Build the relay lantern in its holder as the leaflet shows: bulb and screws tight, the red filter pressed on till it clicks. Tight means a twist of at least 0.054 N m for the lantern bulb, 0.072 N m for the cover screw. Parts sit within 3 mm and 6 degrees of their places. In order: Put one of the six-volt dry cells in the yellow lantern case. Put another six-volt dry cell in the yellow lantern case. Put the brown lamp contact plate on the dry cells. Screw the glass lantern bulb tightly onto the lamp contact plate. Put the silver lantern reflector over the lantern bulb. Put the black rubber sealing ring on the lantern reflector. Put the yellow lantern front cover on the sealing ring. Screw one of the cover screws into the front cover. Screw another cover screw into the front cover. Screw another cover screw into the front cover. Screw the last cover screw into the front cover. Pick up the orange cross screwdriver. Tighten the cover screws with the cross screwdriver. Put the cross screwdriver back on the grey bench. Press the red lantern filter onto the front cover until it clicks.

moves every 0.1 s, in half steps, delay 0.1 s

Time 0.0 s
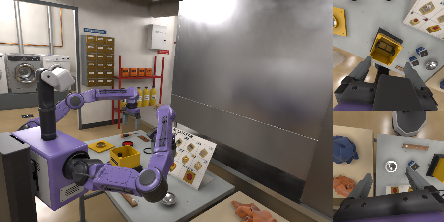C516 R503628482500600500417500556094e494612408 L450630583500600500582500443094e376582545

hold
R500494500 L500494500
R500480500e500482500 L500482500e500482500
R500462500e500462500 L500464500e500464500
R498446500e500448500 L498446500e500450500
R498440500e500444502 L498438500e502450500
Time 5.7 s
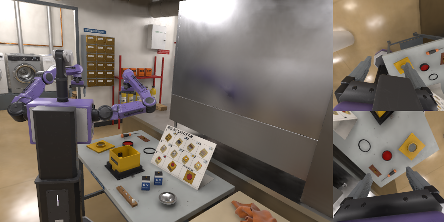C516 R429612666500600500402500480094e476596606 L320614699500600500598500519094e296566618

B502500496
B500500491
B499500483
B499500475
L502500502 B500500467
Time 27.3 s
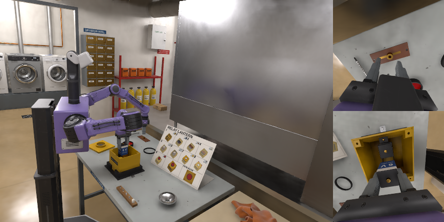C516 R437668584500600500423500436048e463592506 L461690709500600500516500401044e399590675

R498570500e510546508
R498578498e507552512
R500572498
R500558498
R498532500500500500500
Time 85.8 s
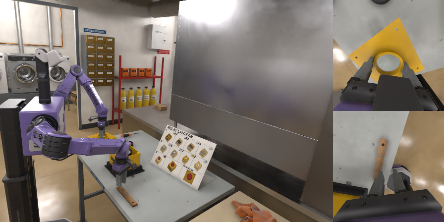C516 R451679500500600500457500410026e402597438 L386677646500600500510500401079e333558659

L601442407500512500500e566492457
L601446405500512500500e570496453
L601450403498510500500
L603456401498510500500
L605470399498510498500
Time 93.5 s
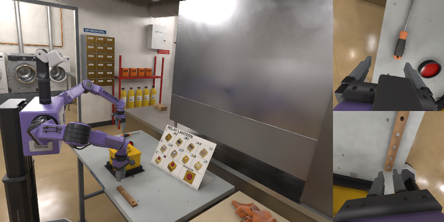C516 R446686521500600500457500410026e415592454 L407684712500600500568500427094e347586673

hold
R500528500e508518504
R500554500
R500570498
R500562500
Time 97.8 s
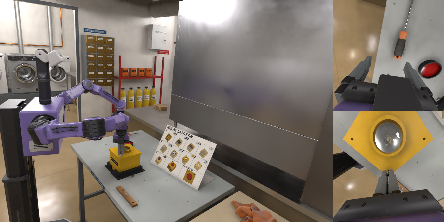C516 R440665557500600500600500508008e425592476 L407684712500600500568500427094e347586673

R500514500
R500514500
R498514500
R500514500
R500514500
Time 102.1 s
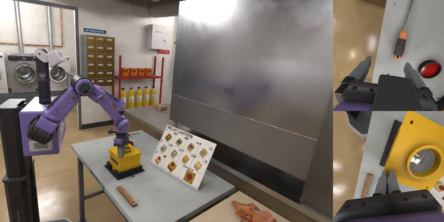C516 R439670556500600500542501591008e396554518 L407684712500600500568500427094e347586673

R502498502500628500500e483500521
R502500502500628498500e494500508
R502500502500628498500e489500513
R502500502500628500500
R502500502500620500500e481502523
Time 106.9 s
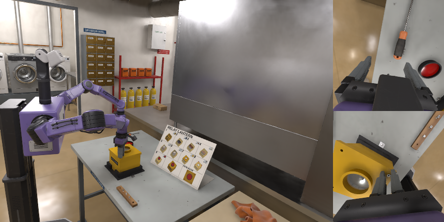C516 R440670556500600500493500400017e424585479 L407684712500600500568500427094e347586673

R500500500500368500500
R500502500500368500500
R500500498502368500500e507540488
R498500500502368500500
R498500500502368500500
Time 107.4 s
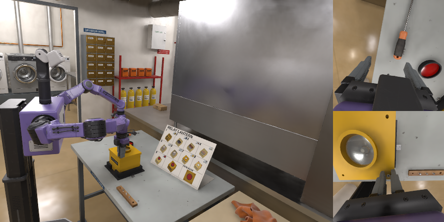C516 R440669557500600500582500442017e425594477 L407684712500600500568500427094e347586673

R500500500500368500500e504534494
R500502500500376500500
R500502500500414500500
hold
R500500500500488500500
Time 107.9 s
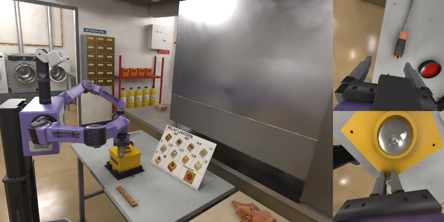C516 R440670557500600500597500526017e426601475 L407684712500600500568500427094e347586673

hold
hold
R500498498500504500483
R500498498500514500500
R500500500500552500500
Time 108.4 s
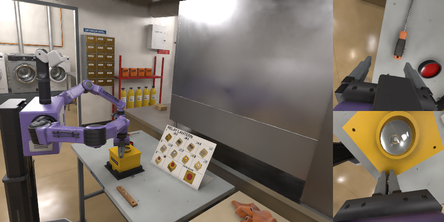C516 R439670557500600500596500527008e426601475 L407684712500600500568500427094e347586673

R500498500500592500500e498478504
R500498500500620500500
R500498500500630500500e496470506
R500498500498632500500
R500498500498632500500e496468510
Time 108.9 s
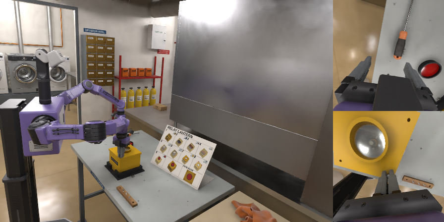C516 R439670556499600500588501453008e426596476 L407684712500600500568500427094e347586673

R500498500498632500500
R500498500500632498500
R500498500498632498500e491460514
R500498500498632500500
R500498500498632500500
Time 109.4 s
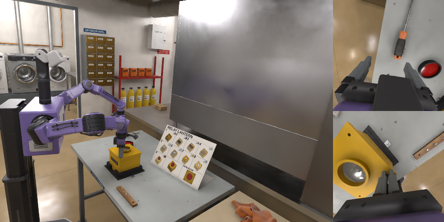C516 R440670556500600500506500400008e424588478 L407684712500600500568500427094e347586673

R500498500500632500500e487458519
R500498500500632500500
R500498500500632500500e485460521
R500498500498632500500
R502498502498632500500e483458529
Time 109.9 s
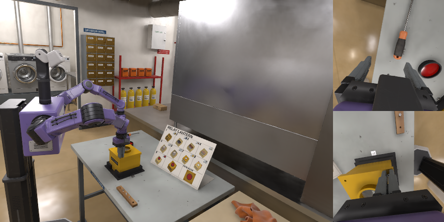C516 R439670556500600500418500443008e421579482 L407684712500600500568500427094e347586673

R502498502498632500500
R502498502500632500500
R502498502500632500500e472454537
R502498502500632500500
R502498502498632500500e470458543
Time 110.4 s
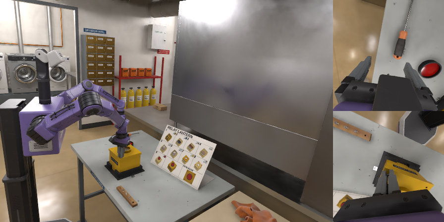C516 R439670556499600500409499541008e417569490 L407684712500600500568500427094e347586673

R502498502498632500500
R502498500498632498500
R502498502500632498500e461464550
R502498502500632498500
R502498502500632500500
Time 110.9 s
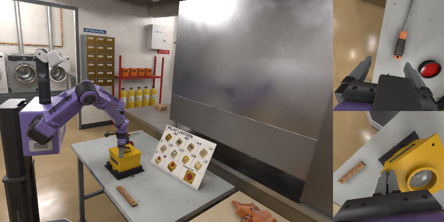C516 R439670556499600500488500599008e409560501 L407684712500600500568500427094e347586673

R502496502500632500500
R502496502498632500500e457480554
R502496502498632498500
R502496502498632498500
R502496502500632498500
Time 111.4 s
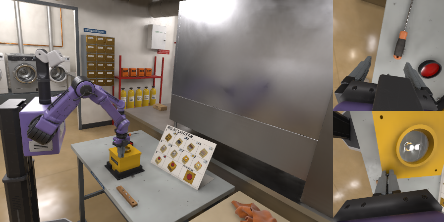C516 R439670556499600500579501561008e400555513 L407684712500600500568500427094e347586673

R502496502500630498500e461494550
R502496502500630498500
R502496502500624498500
R502496502500586500500
R502496502500544500500
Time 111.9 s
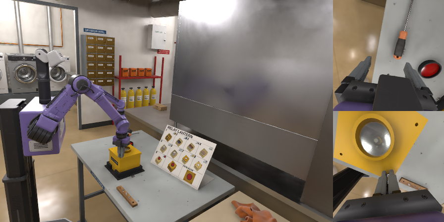C516 R439670556499600500595501468008e391554525 L407684712500600500568500427094e347586673

hold
hold
hold
R500500500500500500500
hold
hold
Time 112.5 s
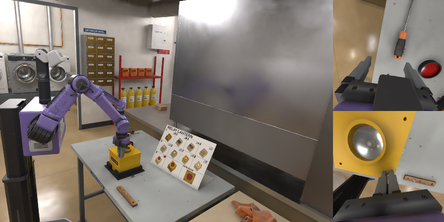C516 R439670556499600500590501456008e390554527 L407684712500600500568500427094e347586673

hold
R500500500500500500500
hold
hold
hold
R500500500500500500500
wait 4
R502498500500494500515
R502496502500482500509
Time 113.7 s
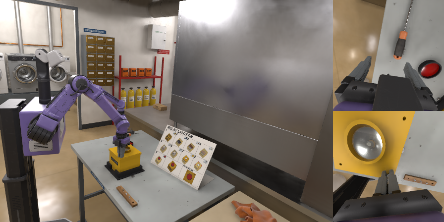C516 R439670556499600500590501456008e390554527 L407684712500600500568500427094e347586673

R502496502500444500500
R500498500500406500500
R500500500502378500500
R498500498502370500500e541500446
R498500500502368500500
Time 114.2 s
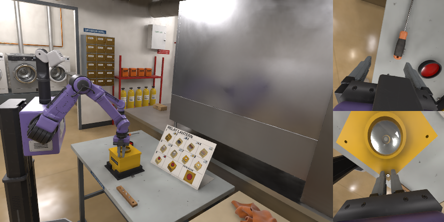C516 R440670557499600500599501513017e393554522 L407684712500600500568500427094e347586673

R500500500500368500500
R500500500500368500500e541512446
R500500500500368500500
R500500500500370500500
R500500498500370500500e541524444
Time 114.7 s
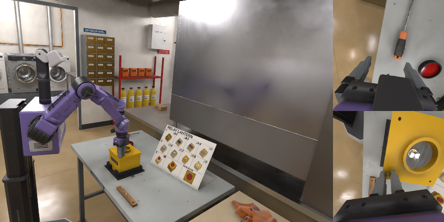C516 R439669557499600500540500592017e402556510 L407684712500600500568500427094e347586673

R500500500502370500500
R500500500502368500500
R500500500500368500500e539536446
R500500498500368500500
R500500498500370500500
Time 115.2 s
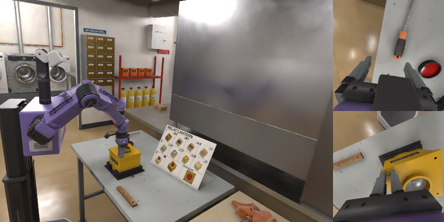C516 R439669557500600500442500581017e411562498 L407684712500600500568500427094e347586673

R500500498500370500500e532542456
R500500500500368500500
R500500500500368500500
R500500500502368500500e524548463
R500500500502370500500
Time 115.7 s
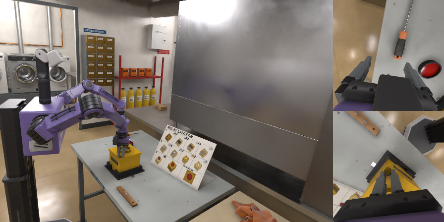C516 R440669557500600500400500493017e418571488 L407684712500600500568500427094e347586673

R500502500500370500500
R500500500500368500500e519546475
R500500500500368500500
R500500500502368500500
R500502498502368500500e511542479
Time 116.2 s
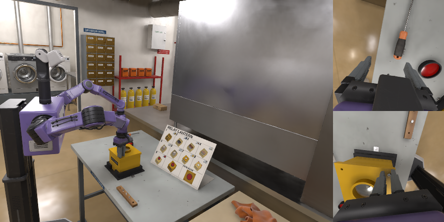C516 R440669557499600500454499411017e423582481 L407684712500600500568500427094e347586673

R498500498502368500500
R500500500500368500500e511544483
R500500500500368500500
R500502500500368500500
R500500500502368500500e505536484
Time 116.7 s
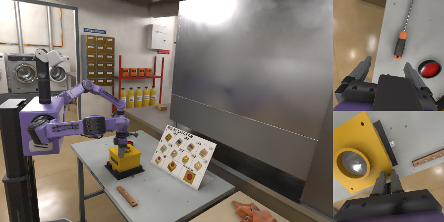C516 R440669557500600500552500415017e425591478 L407684712500600500568500427094e347586673

R500500500502368500500
R500500500502368500500e504538490
R500500500500368500500
R498500500500376500500e502534490
R500500500500414500500
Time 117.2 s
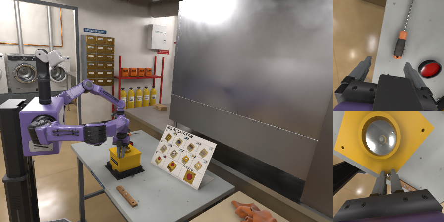C516 R440669557500600500600500500017e426599475 L407684712500600500568500427094e347586673

hold
R500500500500488500500
hold
hold
R500500500500504500483
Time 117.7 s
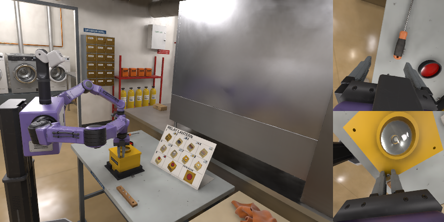C516 R440669557500600500596500528017e426602475 L407684712500600500568500427094e347586673

R500500500500514500500
R500500498500552500500
R500498500500592500500e498478502
R500498500500620500500
R500498500500630500500
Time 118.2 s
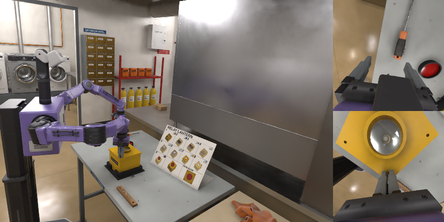C516 R439670557500600500600500492008e426599475 L407684712500600500568500427094e347586673

R500498500500632500500e496464510
R500498500498632500500
R500498500498632500500e494464510
R500498500498632500500
R500498500498632500500e491464512
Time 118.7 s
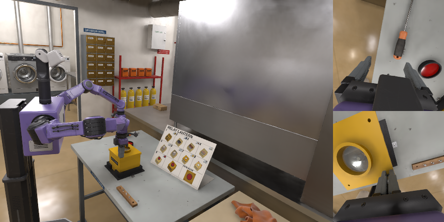C516 R440670557499600500545500411008e425592477 L407684712500600500568500427094e347586673

R500498500498632500500
R500498500498632500500e489460515
R500498500498632500500
R500498500498632498500e487458519
R500498502498632498500
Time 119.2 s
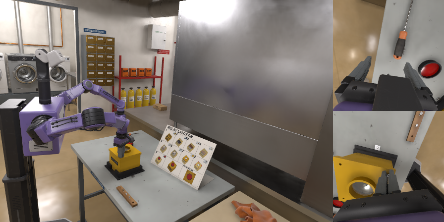C516 R440670556499600500447500415008e423583481 L407684712500600500568500427094e347586673

R500498502500632500500
R500498502500632500500e481456527
R500498502500632500500
R500498502500632500500
R502496502500632500500e474454537
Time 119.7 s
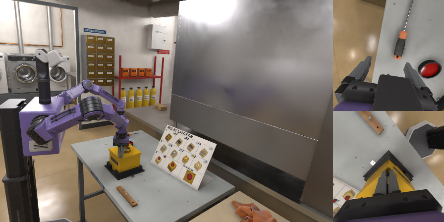C516 R439670556499600500400499501008e419573486 L407684712500600500568500427094e347586673

R502496502498632500500
R502496502498632500500e470458543
R502496502500632498500
R502496502500632498500
R502496502500632498500e461464552
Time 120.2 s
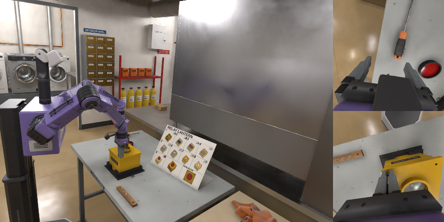C516 R439670556499600500449500586008e413563496 L407684712500600500568500427094e347586673

R502496502498632500500
R502496502498632500500
R504496502500632498500e457476554
R504496502500632498500
R504496502500632498500
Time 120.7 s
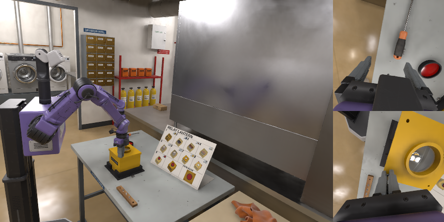C516 R439670556499600500548500588008e404556508 L407684712500600500568500427094e347586673

R502496502500632498500
R502496502498632498500e457490554
R502496502498632500500
R502496502500630500500
R502496500500624498500
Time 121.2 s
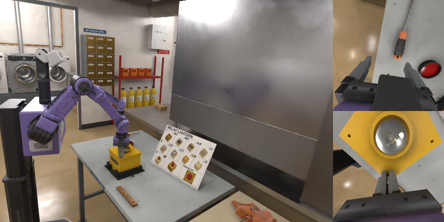C516 R439670556499600500600501505008e395554520 L407684712500600500568500427094e347586673

R502496500500586498500
hold
hold
R502496502500502500500
hold
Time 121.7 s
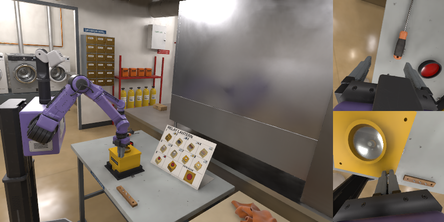C516 R439670556500600500591500458008e390554527 L407684712500600500568500427094e347586673

hold
R500500500500500500500
hold
hold
hold
R500500500500500500500
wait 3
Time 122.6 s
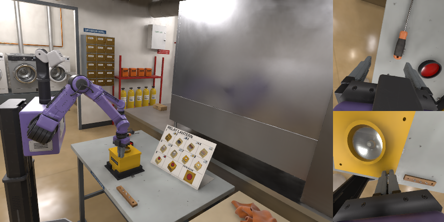C516 R439670556499600500590500456008e390554527 L407684712500600500568500427094e347586673

R500500500500498500514
R500498500500494500509
R500496502500482500500
R500496500500448500500
R500496500500410500500
R500498500502384500500
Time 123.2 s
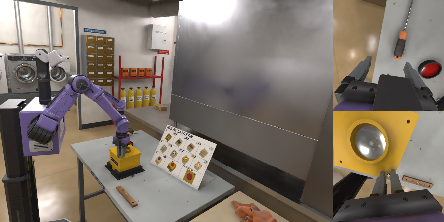C516 R440670557500600500595500467017e390554526 L407684712500600500568500427094e347586673

R500500500502374500500e539500448
R500500500500372500500
R500500500500372500500
R500500500500372500500e541510446
R500500498500372500500
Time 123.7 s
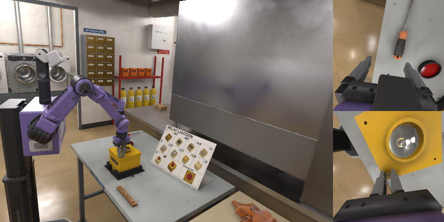C516 R440669557500600500582500558017e398554515 L407684712500600500568500427094e347586673

R500500498500372500500
R500500498500374500500e541522444
R498500500500374500500
R500500500500374500500
R500500500500372500500e539536448
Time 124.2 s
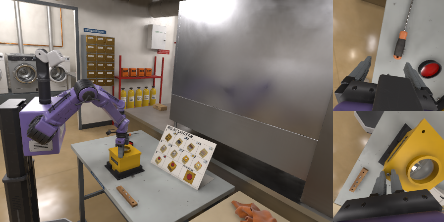C516 R440669557500600500496500600017e407558503 L407684712500600500568500427094e347586673

R500500500500372500500
R500500500502372500500
R500500500500374500500
R500500500500374500500e530544457
R500500500500374500500
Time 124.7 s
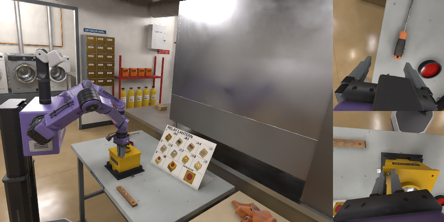C516 R440669557500600500414500551017e415566492 L407684712500600500568500427094e347586673

R500500498500372500500
R500500498500372500500e524546467
R498500500500372500500
R498502500500372500500
R500502500500372500500e517546475
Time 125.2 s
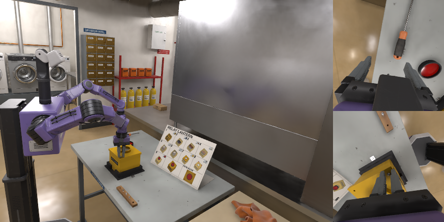C516 R440669557500600500410500456017e421576484 L407684712500600500568500427094e347586673

R500502500500380500500
R500500500500418500500
R500500500500460500500
R500500500500488500500
hold
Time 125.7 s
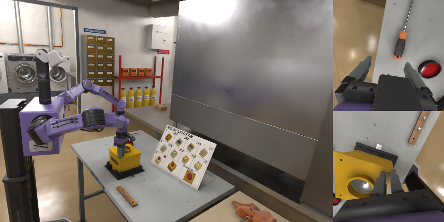C516 R440669557500600500465500406017e423584480 L407684712500600500568500427094e347586673

hold
R500500500500504500483
R500500498500514500500
R498498500500552500500
R500498502500594500500e491474512
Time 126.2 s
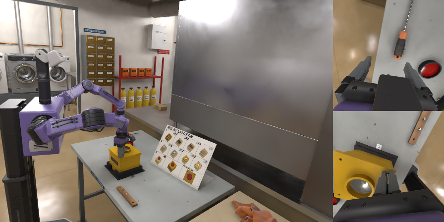C516 R439669556500600500464500407008e423584480 L407684712500600500568500427094e347586673

R500498502500622500500
R500498502500632500500
R500498502500634500500e481454527
R500498502500634500500
R500498502500632500500
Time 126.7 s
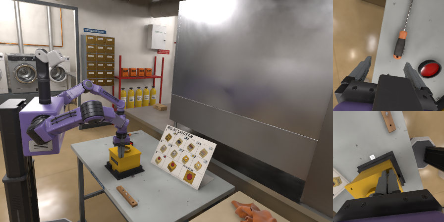C516 R439669556499600500406499467007e420576485 L407684712500600500568500427094e347586673

R502498502498632500500e474454537
R502498502498632500500
R502498502498634500500
R502498502500634498500e466456546
R502496502500634498500
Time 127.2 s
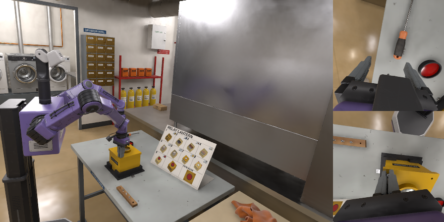C516 R439670556499600500423499564007e414565493 L407684712500600500568500427094e347586673

R502496502500632498500
R502496502500632500500e459468552
R502496502500632500500
R502496502498634500500
R502496502498634498500e457478556
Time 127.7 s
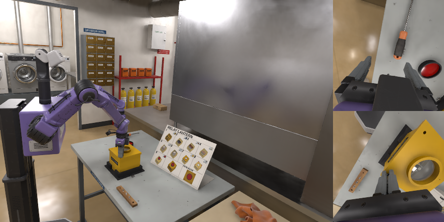C516 R439670556499600500515500599007e406558505 L407684712500600500568500427094e347586673

R502496502498630498500
R502496502500616498500
R502496502500600498500
R502496502500588498500
R502496502500584498500
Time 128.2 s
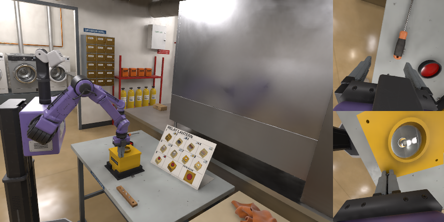C516 R439670556499600500589501545007e398554516 L407684712500600500568500427094e347586673

R502496502500584500500
R502496502500584500500e477498529
R502496502500584500500
R502496502500580498500
R502496502500554498500
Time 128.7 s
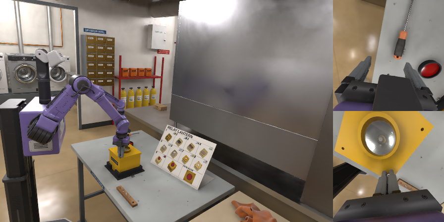C516 R439670556499600500598501481007e392554524 L407684712500600500568500427094e347586673

R502496500500528498500
hold
hold
R502496500500498500500
hold
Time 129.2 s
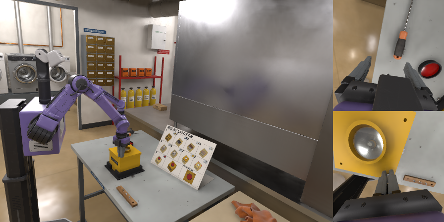C516 R439670557500600500590500457008e390554527 L407684712500600500568500427094e347586673

hold
R500496500500498500519
hold
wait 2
R500496498500496500500
R502472494500478500500
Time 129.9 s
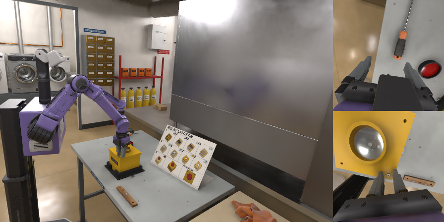C516 R439669557500600500591500458027e390554526 L407684712500600500568500427094e347586673

R505450484500454500500
R510462460500424500500
R517494435500404500500e538488420
R524526417500392500500e556502413
R526540413500388500500e563514411
